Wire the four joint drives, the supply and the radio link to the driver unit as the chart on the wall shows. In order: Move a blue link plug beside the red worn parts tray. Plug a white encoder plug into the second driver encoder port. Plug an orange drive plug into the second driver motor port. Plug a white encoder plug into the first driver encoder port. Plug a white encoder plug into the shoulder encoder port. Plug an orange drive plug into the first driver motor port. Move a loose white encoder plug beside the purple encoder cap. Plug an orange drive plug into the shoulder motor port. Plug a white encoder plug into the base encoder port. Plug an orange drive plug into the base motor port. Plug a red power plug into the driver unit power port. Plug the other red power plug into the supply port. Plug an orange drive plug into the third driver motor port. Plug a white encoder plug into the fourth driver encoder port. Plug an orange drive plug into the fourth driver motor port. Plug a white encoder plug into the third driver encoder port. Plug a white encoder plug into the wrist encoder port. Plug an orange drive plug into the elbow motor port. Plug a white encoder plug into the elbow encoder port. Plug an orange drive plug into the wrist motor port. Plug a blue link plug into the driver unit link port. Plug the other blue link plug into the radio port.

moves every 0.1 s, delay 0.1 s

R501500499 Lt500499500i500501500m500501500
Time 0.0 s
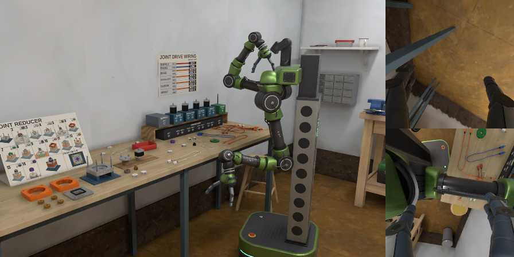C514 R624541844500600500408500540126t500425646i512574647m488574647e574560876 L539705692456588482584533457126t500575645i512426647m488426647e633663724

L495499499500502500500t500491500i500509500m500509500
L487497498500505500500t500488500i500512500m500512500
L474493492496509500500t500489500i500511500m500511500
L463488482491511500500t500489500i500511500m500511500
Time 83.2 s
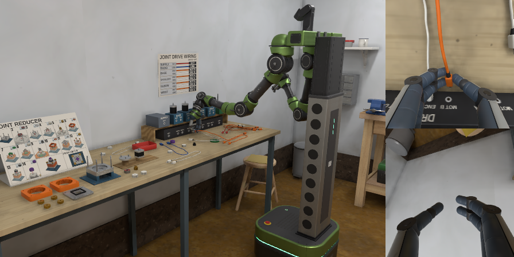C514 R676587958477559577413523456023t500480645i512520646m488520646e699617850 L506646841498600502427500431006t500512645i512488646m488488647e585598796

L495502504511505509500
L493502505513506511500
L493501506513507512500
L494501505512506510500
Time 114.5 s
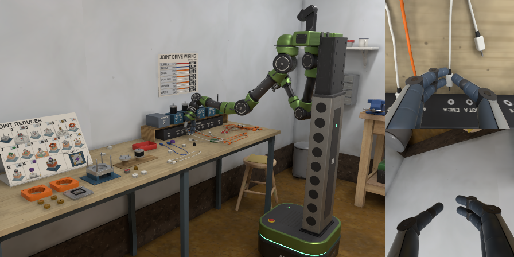C514 R677586968474559576415523453023t500480645i512520646m488520646e705617861 L497646829499600501427500431006t500512644i512489646m488488647e585595797

L487500508502503501500
L489499508501503501500
L493499506
L495498505
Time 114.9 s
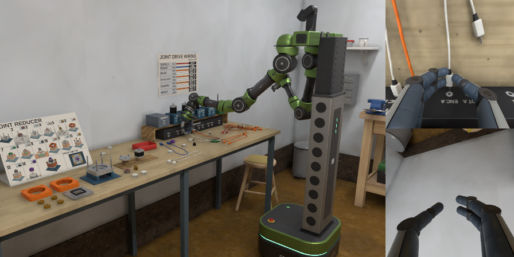C514 R677586968474559576415523453023t500480645i512520646m488520646e705617861 L492646831498600502425500434006t500512644i512489646m488488647e581591799

L497499503502500501500
L497498503503500502500
hold
hold
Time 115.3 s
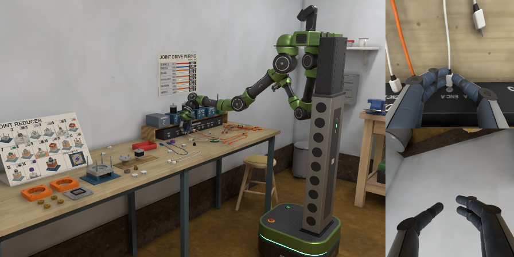C514 R677586968474559576415523453023t500480645i512520646m488520646e705617861 L490646833497600504424500435006t500512644i512489646m488488647e580589799

hold
hold
L499498502502500502500t500486494i500512495m500513494
L498498503504500504500
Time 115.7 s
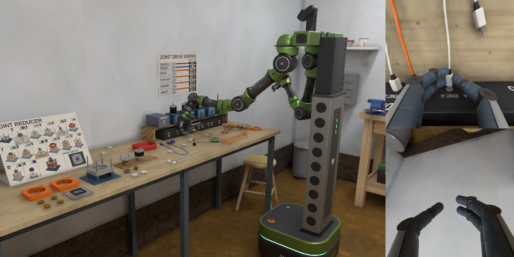C514 R677586968474559576415523453023t500480645i512520646m488520646e705617861 L490646833497600504424500435006t500512644i512489646m488488647e580590799

L497497503506500506500
L496497503506500506500
L496497504505500505500
L495497505504500504500
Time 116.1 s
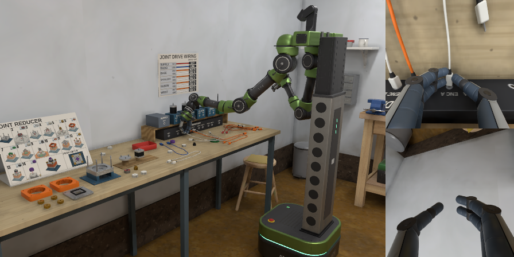C514 R677586968474559576415523453023t500480645i512520646m488520646e705617861 L489646834492599510424500435006t500512644i512489646m488488647e582592797

L494497506
L493496507
L493495507
hold
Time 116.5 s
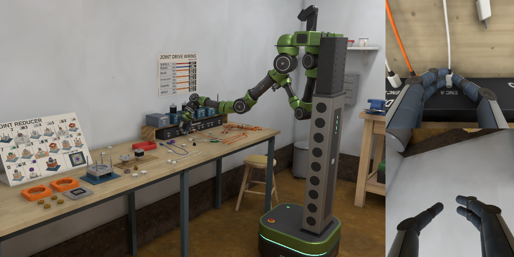C514 R678586968474559576415523453023t500480645i512520646m488520646e705617861 L488646835489599512424500435006t500511644i512489646m488487647e582593797

L496497504
hold
L498498502
L500498500
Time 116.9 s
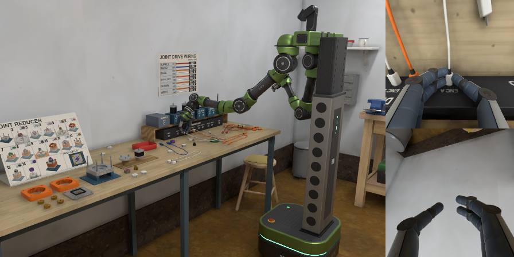C514 R678586968474559576415523453023t500480645i512520646m488520646e705617862 L488646835490599512424500435006t500511644i512489646m488487647e582592797

L501499499
L502500499
L502500499
hold
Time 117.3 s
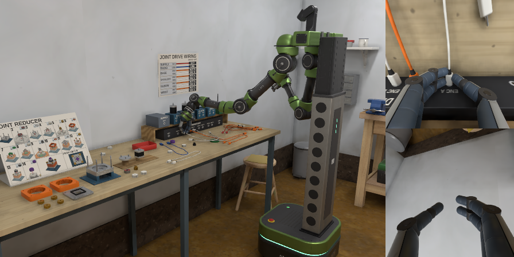C514 R677587968474559576415523453023t500480645i512520646m488520646e705617862 L488646835489599513424500435006t500511644i512489646m488488647e583593797

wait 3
L502500499
hold
hold
Li500512495
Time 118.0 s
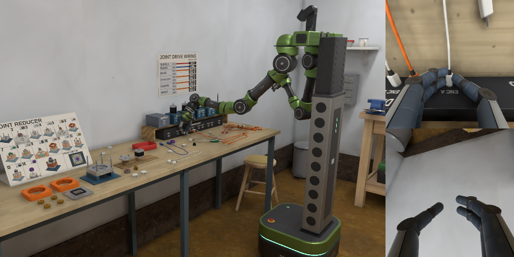C514 R677586968474559576415523453023t500480645i512520646m488520646e705617861 L488646835488598513424500435006t500511644i512489646m488488647e583594797

Lt500492496i500507497m500508496
Lt500502499i500498499m500499498
Lt500509501i500492501m500493500
Lt500509501i500491501m500492500
Lt500509502i500492501
Lt500504501i500496500m500497500
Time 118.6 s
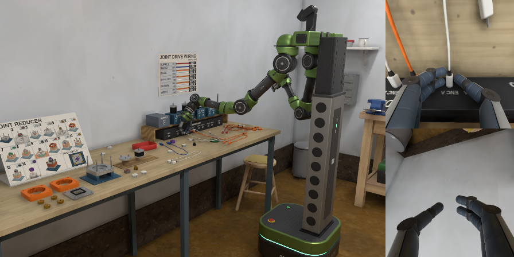C514 R677586968474559576415523453023t500480645i512520646m488520646e705617861 L489646835489598513424500435018t500518645i512484646m488483646e584594796

Lt500501500
L501497499
L504489496
L508479492500501500500
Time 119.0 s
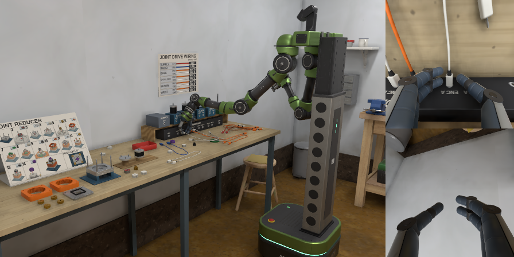C514 R677586968474559576415523453023t500480645i512520646m488520646e705617861 L489646835488598513424500435025t500522645i512480647m488480647e584594796

L515467486499505499500
L520458482498509499500
L525453479498513499500
L527453478498514499500
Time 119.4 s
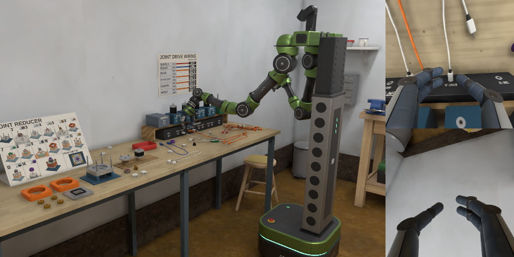C514 R677586968474559576415523453023t500480645i512520646m488520646e705617861 L494634830490599513420499440024t500521645i512480647m488480647e587598794

L532455484498515498500
L537460495497515498500
L541473514497516498500
L542487530497516498500
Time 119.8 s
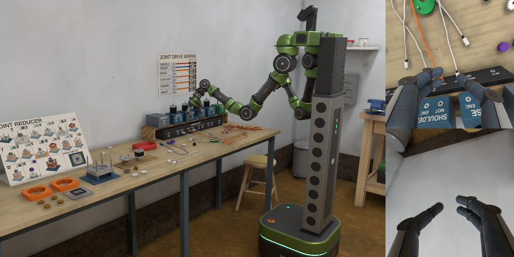C514 R677586968474559576415523453023t500480645i512520646m488520646e705617861 L506618825493599511410499456025t500521645i512480646m488480647e592602790

L542496540497516498500
L542501542497515499500
L540508541498515499500
L538517538498515499500
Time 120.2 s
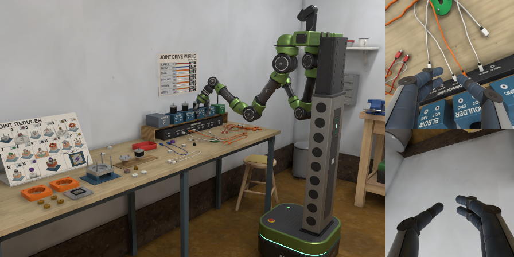C514 R677587968474559576415523453023t500480645i512520646m488520646e705617861 L521617839496600508403499475025t500521645i512480646m488480647e599605794

L532529532498515498500
L525538526498514499500
L517539517499510499500
L512533511500506499500
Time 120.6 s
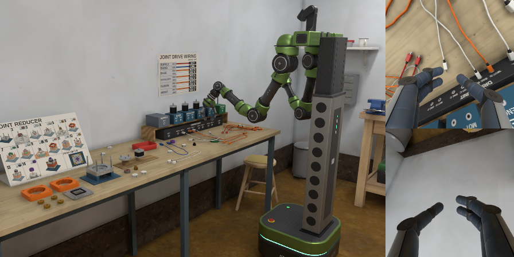C514 R677587968474559576415523453023t500480645i512520646m488520646e705617861 L532628851499600506400500492025t500521645i512480646m488480647e606608795

L506520505
hold
hold
hold
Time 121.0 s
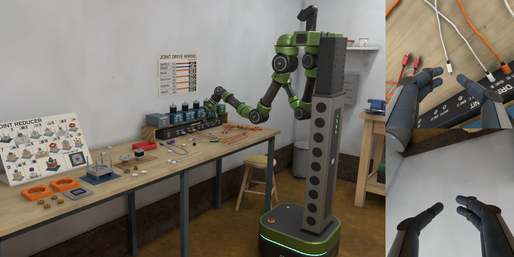C514 R677586968474559576415523453023t500480645i512520646m488520646e705617861 L534635853500600506400500496025t500521645i512480646m488480647e609609794

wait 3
L500499499
hold
hold
L500503499500497500500
L501507500500493501500
L502513500500488501500
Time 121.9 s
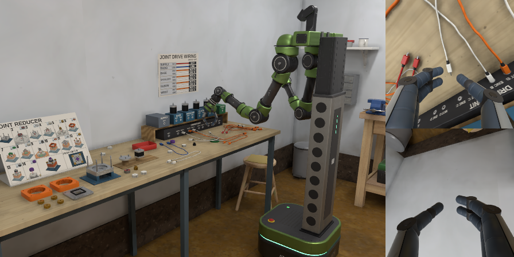C514 R677587968474559576415523453023t500480645i512520646m488520646e705617861 L534636853500600506400500494025t500521645i512480646m488480647e609609794

L502517501500484500500
L502520500499482500500
L502520501499482500500
L502521500500486500500
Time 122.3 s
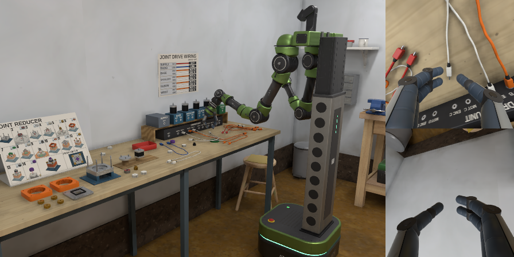C514 R677587968474559576415523453023t500480645i512520646m488520646e705617861 L534642853499600505403500474025t500521645i512480646m488480647e610609795

L501520500500491500500
L500517499500495500500
L500512499
L501508499
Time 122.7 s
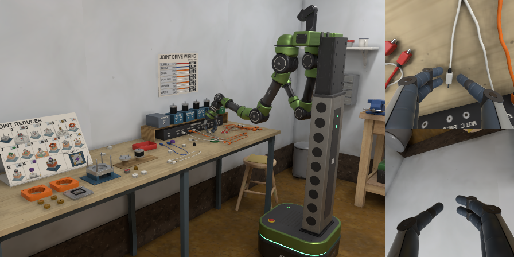C514 R677587968474559576415523453023t500480645i512520646m488520646e705617861 L534649854498600505407500463025t500521645i512480646m488480647e610609796

L501505499
hold
hold
Li500500501
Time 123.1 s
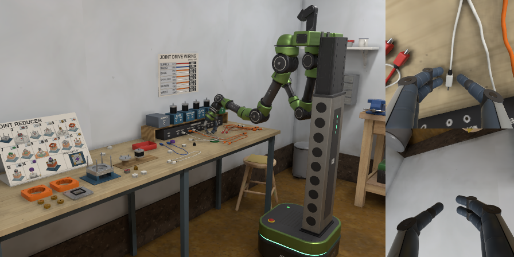C514 R678587968474559576415523453023t500480645i512520646m488520646e705617861 L535650854498600505407500463024t500522645i512480646m488480646e610609795

Lt500499500
hold
Lt500496500i500503500m500504500
Lt500496500i500504500m500505500
Lt500496500
Lt500496500i500504500m500505500
Lt500496500i500504500m500505500
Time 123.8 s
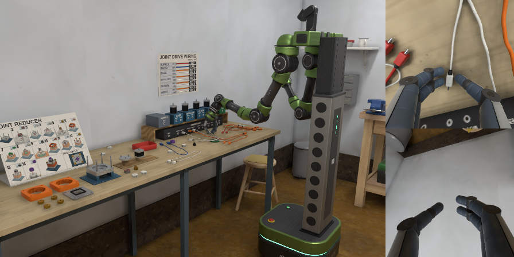C514 R678587968474559576415523453023t500480645i512520646m488520646e705617861 L535650854498600505407500463018t500518645i512482646m488484647e610609796

Lt500496500i500504500m500505500
Lt500495500i500504500m500505500
Lt500500501i500504501m500501500
Lt500501500i500504501
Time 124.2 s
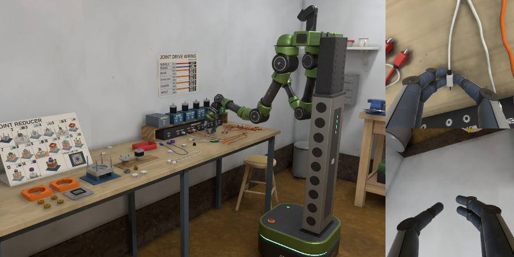C514 R677587968474559576415523453023t500480645i512520646m488520646e705617861 L534650854498600505407500463010t500515646i512486646m488488647e610609795

Li500504500m500500499
Li500505500
Li500505500
Li500502500
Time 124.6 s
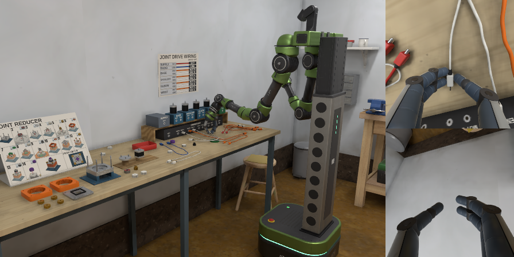C514 R678587968474559576415523453023t500480645i512520646m488520646e705617861 L535650854498600505407500463010t500516646i512489647m488488647e610609796

Lt500496498i500502499m500503499
Lt500492497i500504498m500505498
Lt500491497i500505498m500506498
Lm500506498
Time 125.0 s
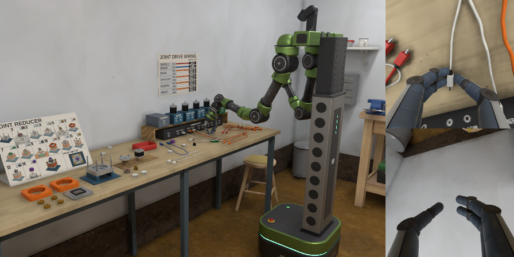C514 R678587968474559576415523453023t500480645i512520646m488520646e705617861 L535650854498600505407500463008t500515645i512490646m488488646e610609796

hold
hold
L500491498t500489496i500509497m500509497
L500479497t500487494i500511496m500511496
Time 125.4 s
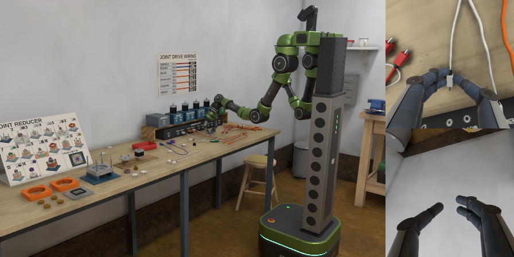C514 R677587968474559576415523453023t500480645i512520646m488520646e705617861 L535650854498600505407500463007t500513645i512490646m488488646e610609796

L500463493501500502500t500487494
L501452487501500503500t500487494i500511495m500512495
L502447478501499505500
L503446470501497506500
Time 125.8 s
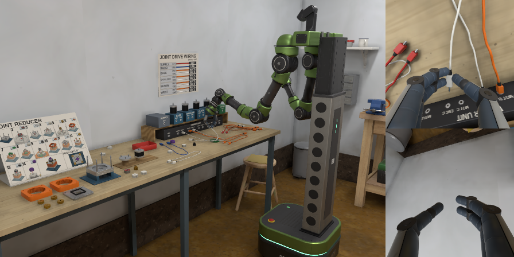C514 R677587968474559576415523453023t500480645i512520646m488520646e705617861 L534637851496600506407498463006t500512644i512491646m488488647e610609795

L503449463501496506500
L502451459501495506500
L502452457501494506500
L502453456501494506500
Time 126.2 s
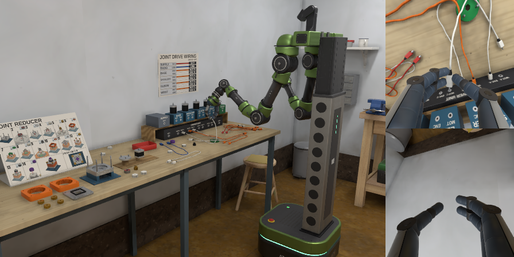C514 R677586968474559576415523453023t500480645i512520646m488520646e705617861 L535619838487599507410491458006t500512644i512491646m488488647e611610792

L501451458502494507500
L500449461503493508500
L498446467504493509500
L496444472505493509500
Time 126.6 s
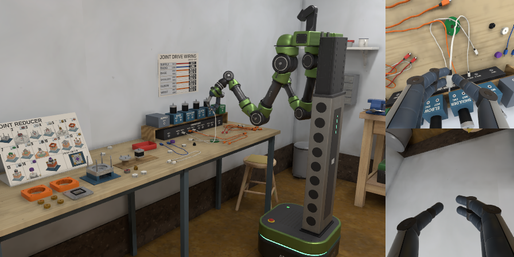C514 R677586968474559576415523453023t500480645i512520646m488520646e705617861 L535601823477597509414485451006t500512644i512491646m488488647e610611789

L494441480507494510500
L491440488508495512500
L487442498508496512500
L484451508507496509500
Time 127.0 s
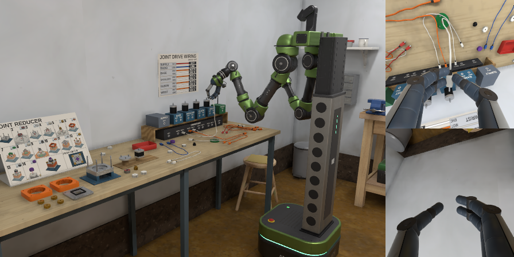C514 R677586968474559576415523453023t500480645i512520646m488520646e705617861 L532579817464592516421479443006t500512644i512491646m488488647e602607792

L485482520502498500500
L487517529497500492500
L491544531494500487500
L493553529494498486500
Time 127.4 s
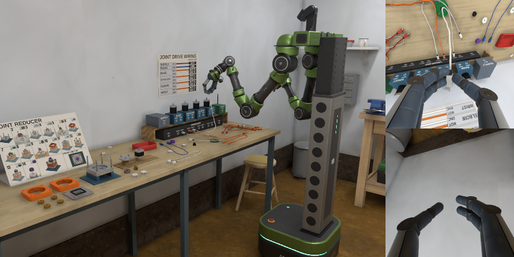C514 R677587968474559576415523453023t500480645i512520646m488520646e705617861 L526576825465592516422481441006t500512644i512491646m488488647e595601798

L493556527495496486500
L491556526496495486500
L488556525496494487500
L485554525496494487500
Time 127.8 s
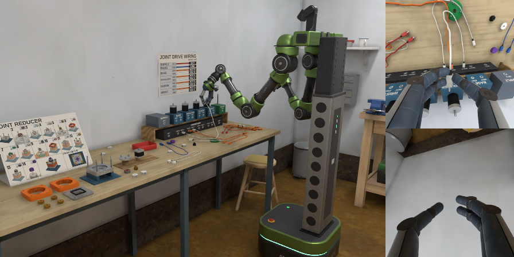C514 R677586968474559576415523453023t500480645i512520646m488520646e705617861 L523596835482598508422491438006t500512644i512491646m488488647e597601800

L481553525496493487500
L479550523496493487500
L480542519497494492500
L484532514
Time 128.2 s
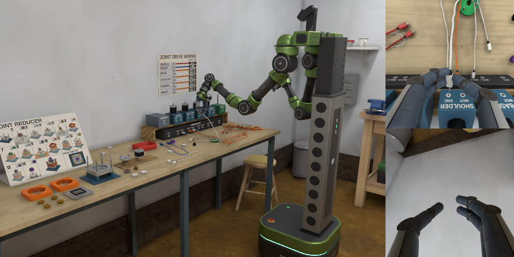C514 R677587968474559576415523453023t500480645i512520646m488520646e705617861 L517616844498600501427499432006t500512644i512491646m488488647e592596804

L491518508
hold
hold
L500499499
